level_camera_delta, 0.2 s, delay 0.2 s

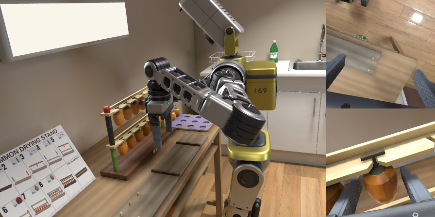R -152 433 1467, -80 24 54, 56 0 83, 62. L -30 358 818, 0 100 0, -29 0 -96, 110. Base. Camera 1489, -3 31 95, 100 9 0

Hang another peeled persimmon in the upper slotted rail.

R519497487 B500500500
